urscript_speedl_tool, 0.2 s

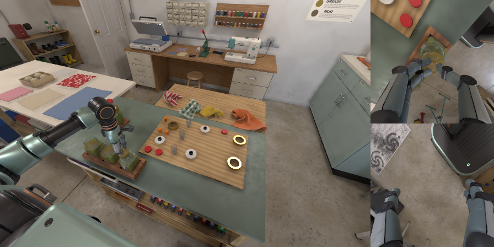R 282 948 -193, -2 98 -18, -50 15 85, 126, tips 0 -75 146, 12 74 147, -12 74 147. L -294 553 409, 0 100 0, 21 0 -98, 6, tips 0 15 145, 12 -10 146, -12 -7 146. Base. Camera 1588, 0 69 72, 100 0 0

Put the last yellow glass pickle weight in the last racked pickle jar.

speedl(in_tool([0.000, 0.000, 0.000, 0.00, 0.00, 0.00]), a=5) # right
rq_move(0) # right
set_thumb([0.000, 0.000, 0.000]) # right
set_index([0.000, 0.000, 0.000]) # right
set_middle([0.000, 0.000, 0.000]) # right
speedl(in_tool([0.002, 0.001, -0.001, 0.00, 0.00, 0.00]), a=5) # left
rq_move(254) # left
set_thumb([0.000, 0.000, 0.000]) # left
set_index([0.000, 0.000, 0.000]) # left
set_middle([0.000, 0.000, 0.000]) # left
set_base([0.000, 0.000, 0.00])
